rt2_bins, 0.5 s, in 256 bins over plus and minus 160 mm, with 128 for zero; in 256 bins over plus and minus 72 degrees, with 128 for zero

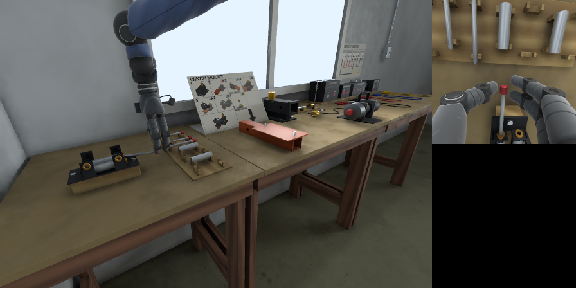R 839 138 63, -9 -2 -100, -98 -20 9, 22, tips 0 -23 177, 15 22 178, -15 22 178. Camera 177 155 311, 88 -30 -37, -34 -94 -5

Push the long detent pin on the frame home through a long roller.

0 147 105 120 130 119 128 218 128 128 128 128 128 128 128 128 128
